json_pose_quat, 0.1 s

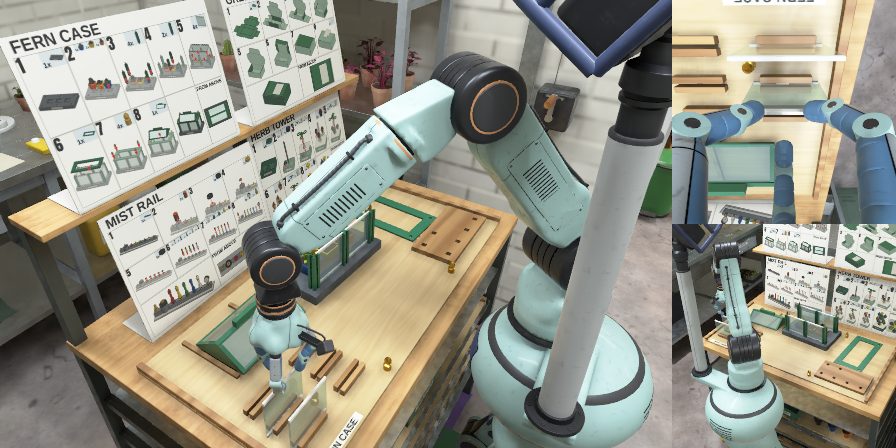R 337 393 140, 0 -1 -100, 52 86 -1, 39, tips 0 -28 146, 24 14 147, -24 14 146. Base. Camera -25 793 810, 44 -69 -57, -84 -54 0
{"arm": {"position": [0.337, 0.393, 0.140], "rotation": [0.000, -0.268, -0.963, 0.004], "gripper": 0.039, "thumb": [0.000, -0.028, 0.146], "index": [0.024, 0.014, 0.147], "middle": [-0.024, 0.014, 0.146]}, "base": [0.000, 0.000, 0.000]}

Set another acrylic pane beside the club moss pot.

{"arm": {"position": [0.337, 0.394, 0.128], "rotation": [0.002, -0.266, -0.964, 0.002], "gripper": 0.040, "index": [0.024, 0.014, 0.146]}}
